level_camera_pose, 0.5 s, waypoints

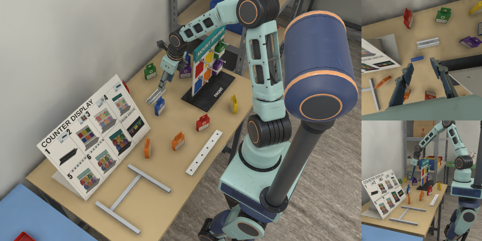R -60 1016 1008, -23 96 13, 50 0 87, 56. Base. Camera 2018, 0 79 62, 100 0 0
R485754502477596513550500587056 B500500500

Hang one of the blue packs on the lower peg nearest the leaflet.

R480767497477597513549500587056
